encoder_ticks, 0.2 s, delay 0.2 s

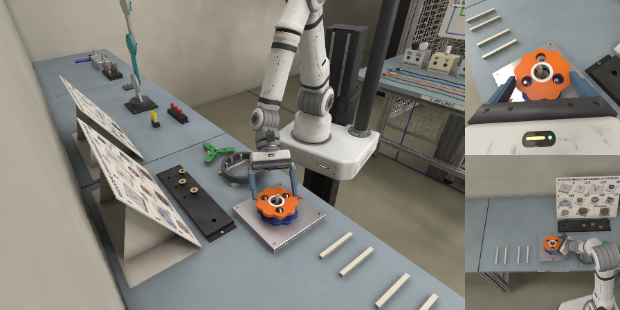R joints 0 17 139 112 36 30, 515 120 71, 53 54 -65, 71 -70 0, 104. Torso joints 455. Camera 1033 436 619, -61 -55 -56, -65 76 -4
2050,2236,3632,3320,2454,2389,104,455

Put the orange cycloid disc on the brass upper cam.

2047,2253,3638,3357,2460,2353,91,455
